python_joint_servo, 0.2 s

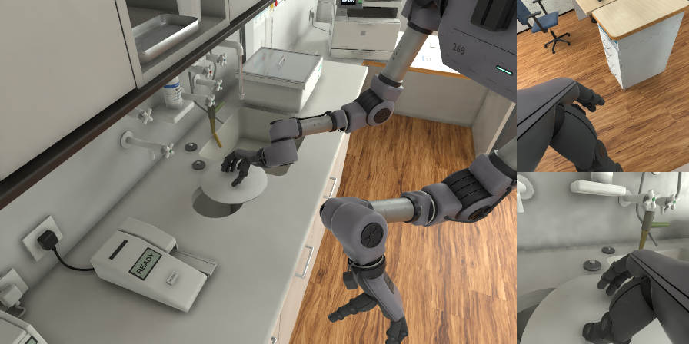R joints 8 6 82 138 56 -77, 568 -329 928, 56 -5 -83, 17 -97 17, 51, tips 17 14 125, 24 80 125, 5 80 125, -14 80 121, -35 81 109. L joints 17 -11 85 -36 -110 141, 474 291 1014, 37 5 -93, 74 -62 26, 96, tips 15 12 123, 26 -105 124, 5 -106 125, -16 -106 122, -40 -102 103. Torso joints 652. Base. Camera 763 520 1679, -25 -72 -65, -95 33 0
right.servo_j([0.142, 0.096, 1.428, 2.402, 0.979, -1.342])
right.gripper.move(0.051)
right.move_thumb(0.017, 0.014, 0.125)
right.move_index(0.024, 0.080, 0.125)
right.move_middle(0.005, 0.080, 0.125)
right.move_ring(-0.014, 0.080, 0.121)
right.move_little(-0.035, 0.081, 0.109)
left.servo_j([0.292, -0.184, 1.479, -0.630, -1.913, 2.458])
left.gripper.move(0.096)
left.move_thumb(0.015, 0.012, 0.123)
left.move_index(0.026, -0.105, 0.124)
left.move_middle(0.005, -0.106, 0.125)
left.move_ring(-0.016, -0.106, 0.122)
left.move_little(-0.040, -0.102, 0.103)
torso.move(0.652)
base.move(0.000, 0.000, 0.000)

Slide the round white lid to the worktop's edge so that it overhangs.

right.servo_j([0.089, 0.134, 1.480, 2.433, 1.022, -1.319])
right.gripper.move(0.053)
right.move_thumb(0.013, 0.012, 0.124)
right.move_index(0.023, 0.080, 0.125)
right.move_middle(0.005, 0.080, 0.126)
right.move_ring(-0.014, 0.081, 0.122)
left.servo_j([0.290, -0.184, 1.483, -0.632, -1.914, 2.457])
